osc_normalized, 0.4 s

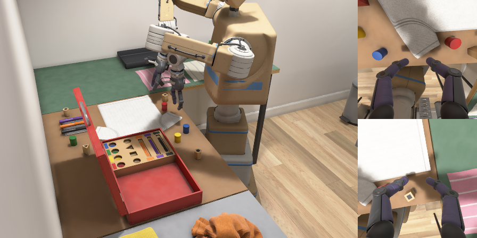R 366 -167 79, 32 10 -94, 18 -98 -4, 38, tips 0 -28 146, 0 27 147. L 243 12 82, 0 1 -100, 40 -92 -1, 38, tips 0 28 146, 0 -27 147. Base. Camera 209 1382 905, 1 -83 -55, -100 -3 1

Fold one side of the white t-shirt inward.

[0.022, -0.070, -0.072, -0.021, -0.076, 0.306, 0.40, 0.000, 0.000, 0.000, 0.000, 0.000, 0.000, -0.014, -0.075, -0.077, 0.004, 0.002, 0.039, 0.40, 0.000, 0.000, 0.000, 0.000, 0.000, 0.000, 0.000, 0.000, 0.000]
